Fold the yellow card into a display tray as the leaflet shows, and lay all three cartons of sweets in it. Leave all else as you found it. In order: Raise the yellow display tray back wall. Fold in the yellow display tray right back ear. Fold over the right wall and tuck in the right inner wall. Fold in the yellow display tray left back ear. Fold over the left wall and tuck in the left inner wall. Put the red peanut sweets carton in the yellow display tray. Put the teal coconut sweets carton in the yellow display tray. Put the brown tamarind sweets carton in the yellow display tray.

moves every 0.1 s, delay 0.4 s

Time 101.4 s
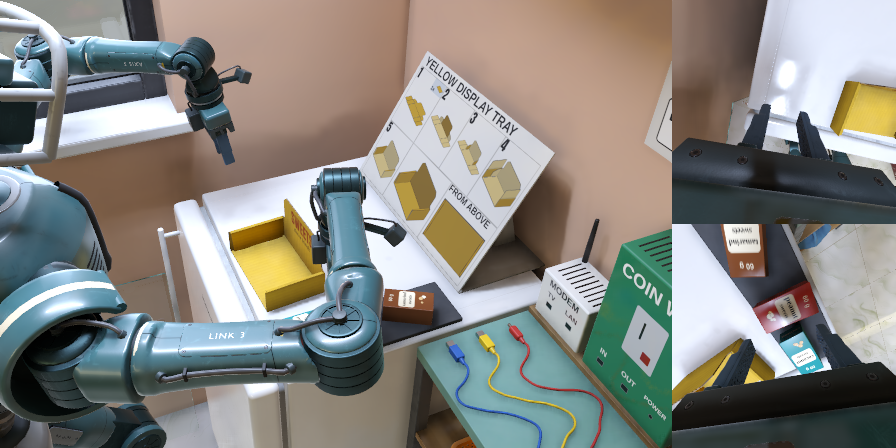C539 R505704456501600500505500400080e506648380 L449692541516598507543500410035e368646553

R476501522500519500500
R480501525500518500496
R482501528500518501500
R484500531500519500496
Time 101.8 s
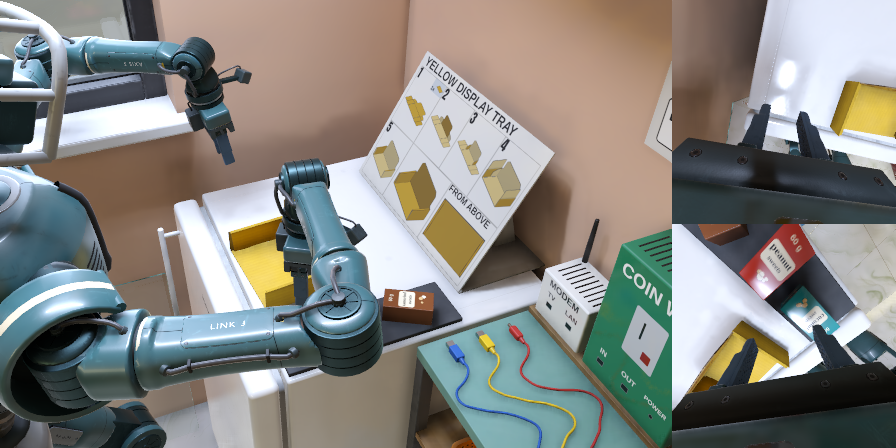C539 R492704461501600500479500402069e506647386 L449692541516598507543500410035e368646553

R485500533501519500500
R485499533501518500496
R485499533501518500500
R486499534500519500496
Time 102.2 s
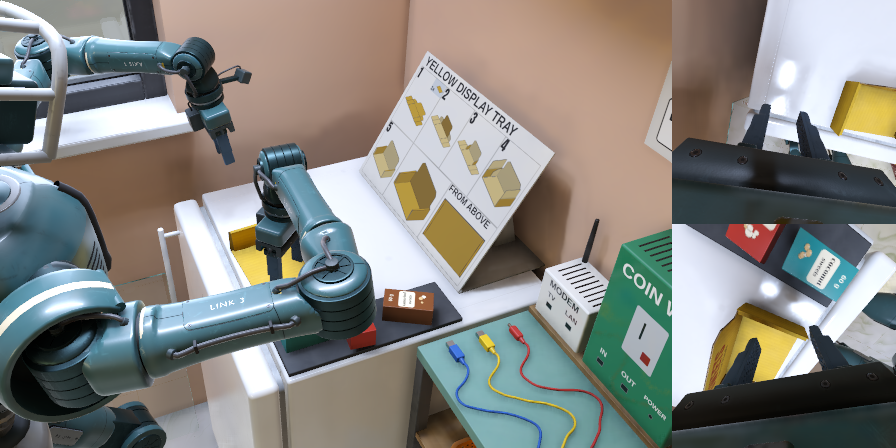C539 R484704471500600499454500411061e504646398 L449692541516598507543500410035e368646553

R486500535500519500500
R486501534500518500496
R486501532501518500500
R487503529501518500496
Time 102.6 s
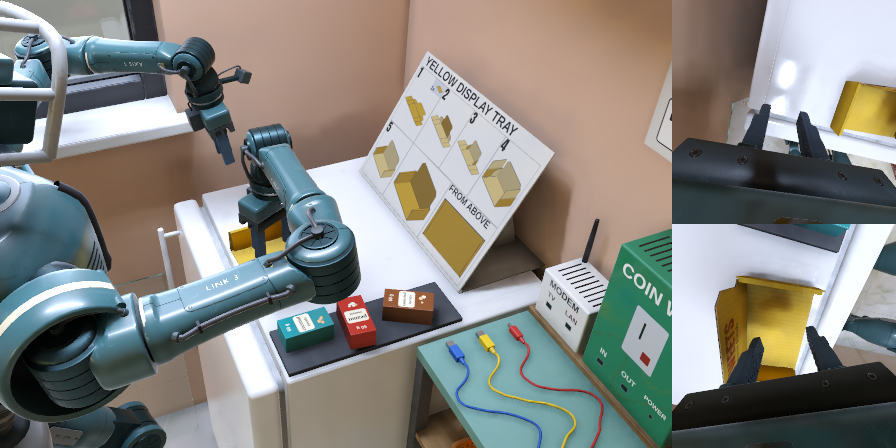C539 R477704485500600500432500427053e500645412 L449692541516598507543500410035e368646553

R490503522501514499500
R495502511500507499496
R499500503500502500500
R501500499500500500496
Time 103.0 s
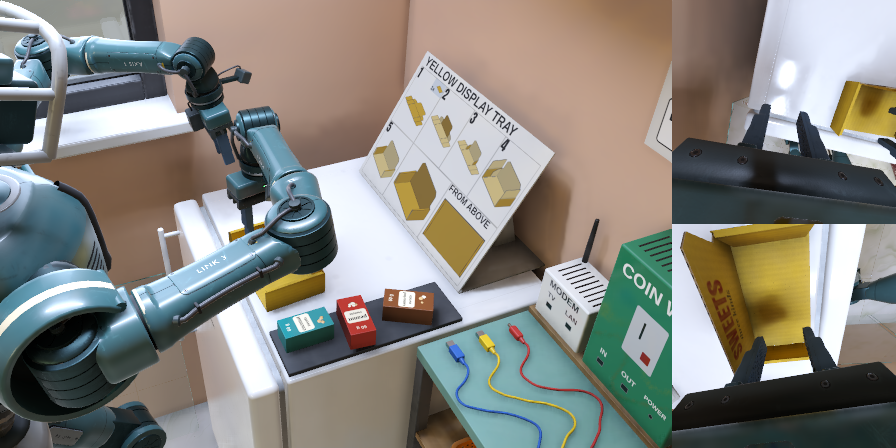C539 R472704498500600499415500448045e493646425 L449692541516598507543500410035e368646553

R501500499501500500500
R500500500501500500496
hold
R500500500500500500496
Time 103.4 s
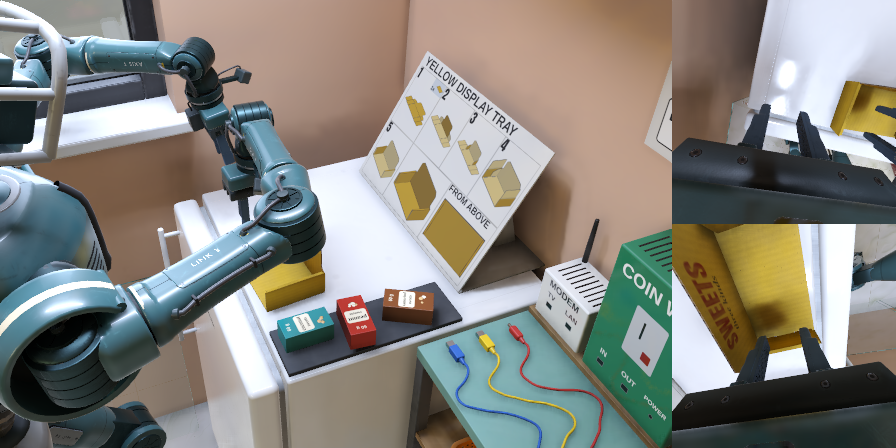C539 R470705503500600499410500457037e489646431 L449692541516598507543500410035e368646553

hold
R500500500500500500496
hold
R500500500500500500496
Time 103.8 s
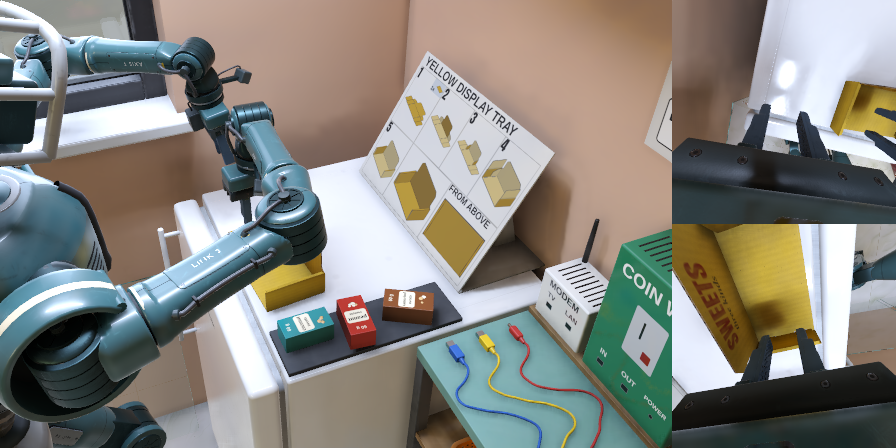C539 R470705503501600500410500456029e489646431 L449692541516598507543500410035e368646553

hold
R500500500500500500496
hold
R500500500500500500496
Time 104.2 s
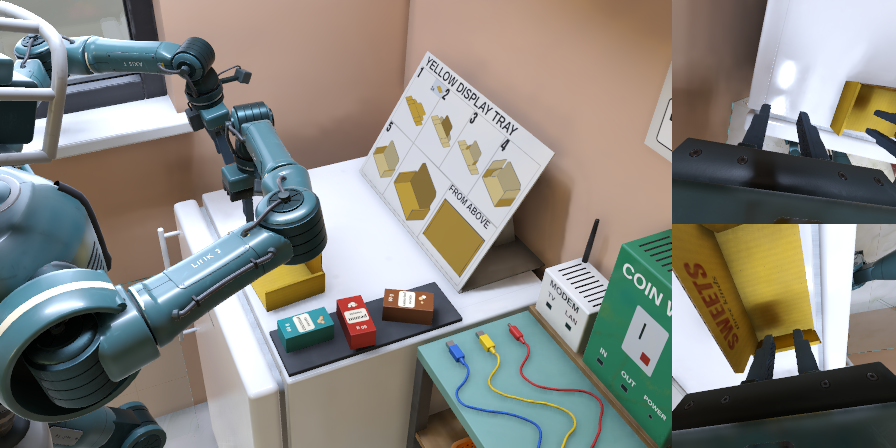C539 R470705503501600500410501457020e489646431 L449692541516598507543500410035e368646553

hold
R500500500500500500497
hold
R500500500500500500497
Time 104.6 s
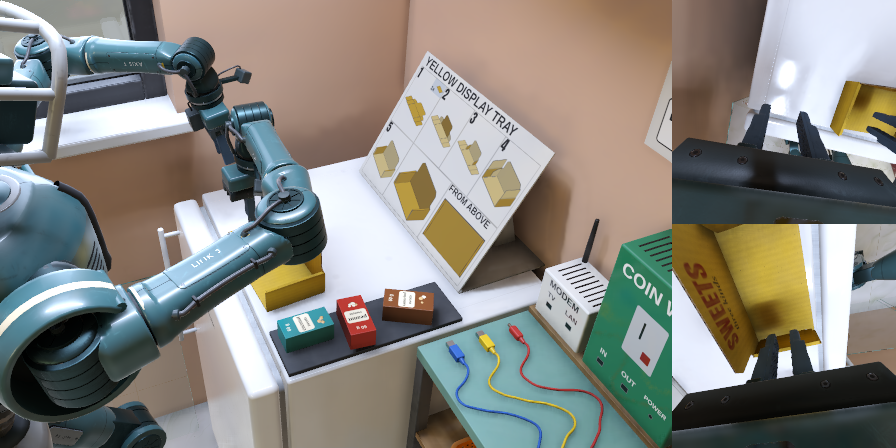C539 R470705503501600500410501457013e489646431 L449692541516598507543500410035e368646553

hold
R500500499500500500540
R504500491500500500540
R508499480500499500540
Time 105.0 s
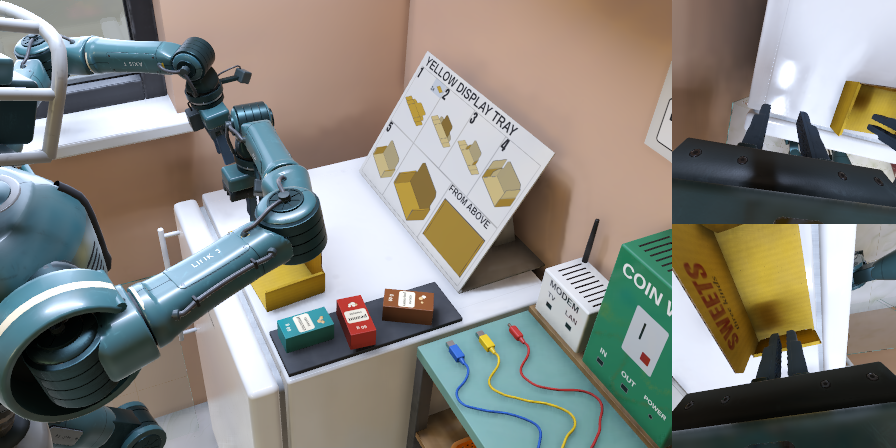C539 R470705503501600500410501457005e489646431 L449692541516598507543500410035e368646553

R512499472500494500540
R512500469500486500540e517495472
R512500469499482500540
R513500470499481500540
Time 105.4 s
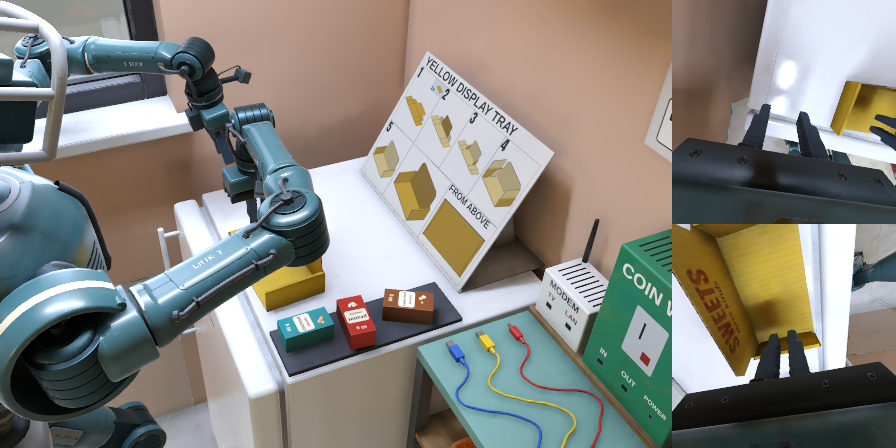C539 R471705500501600500410501456016e490646429 L449692541516598507543500410035e368646553

R513501470499481500540
R513501470500480500540
R513500470500480500533
R513499471499481501500
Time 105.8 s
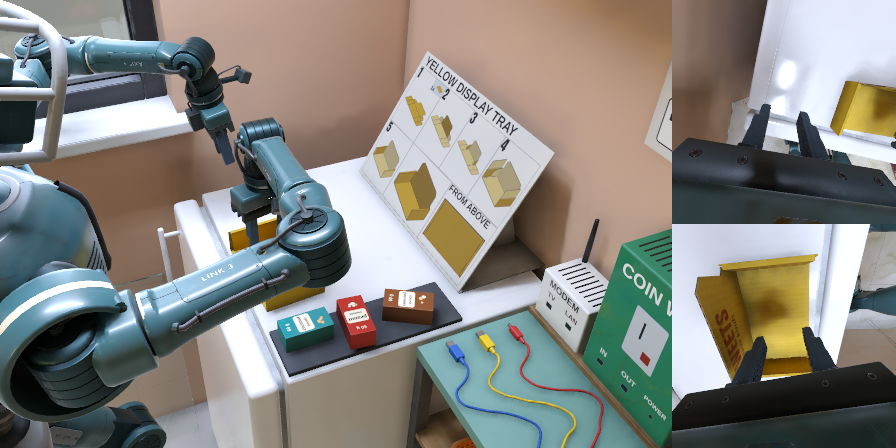C539 R476704486501600500422501437056e498645415 L449692541516598507543500410035e368646553

R514499471499481500500
R515500471499481500500
R516500472500481500500
R517500474500481500500
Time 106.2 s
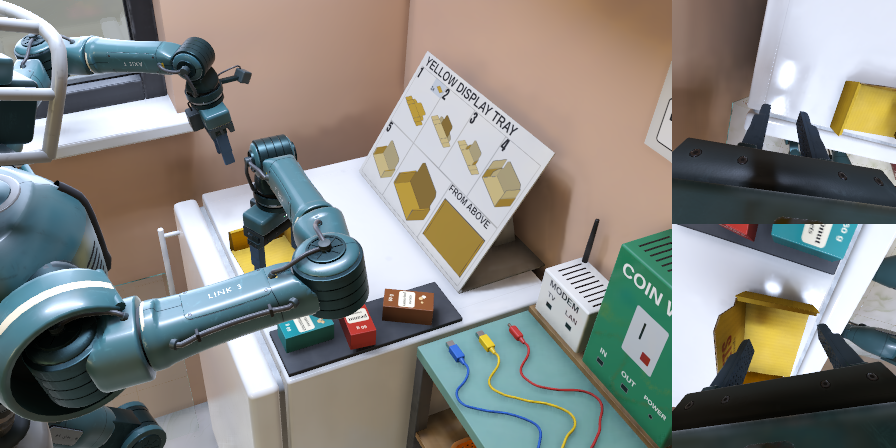C539 R482704474501600500443501418092e503645402 L449692541516598507543500410035e368646553

R519499478500481500500
R522499483499481500500
R526500487499481500500
R529500489500481500500
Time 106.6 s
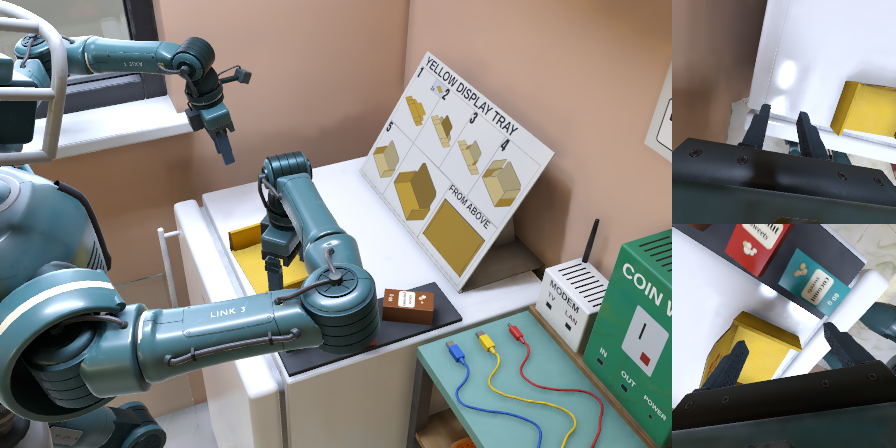C539 R487704464501600501465501406098e505646392 L449692541516598507543500410035e368646553

R530500492500480500500
R530500494500480500500
R530500495500481500500
R529500495500482500500
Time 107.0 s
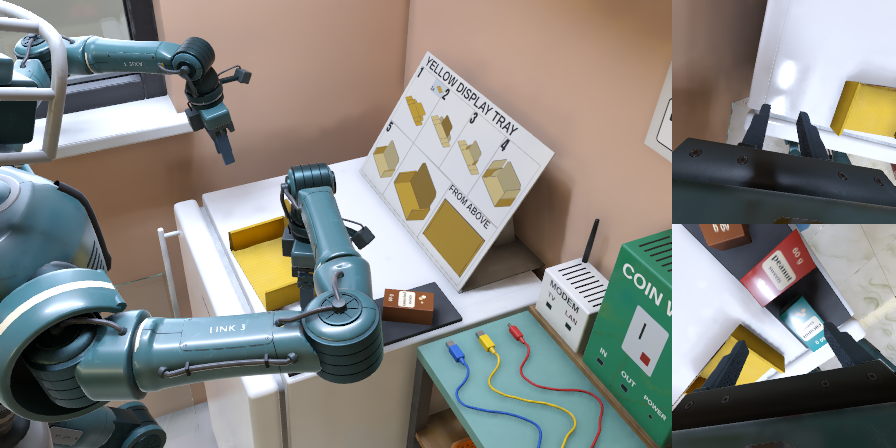C539 R497704457500600500492500400098e506648383 L449692541516598507543500410035e368646553

R519500497500487500500
R508500499
hold
R500500500500500499500
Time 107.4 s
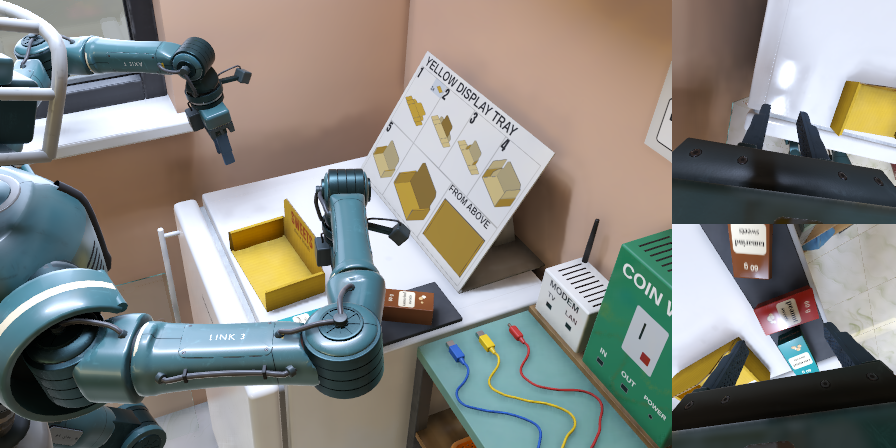C539 R509704455500600501519501402098e506649379 L449692541516598507543500410035e368646553

hold
R500501500500500500509
R500510500e500500501
R501522499499500500500
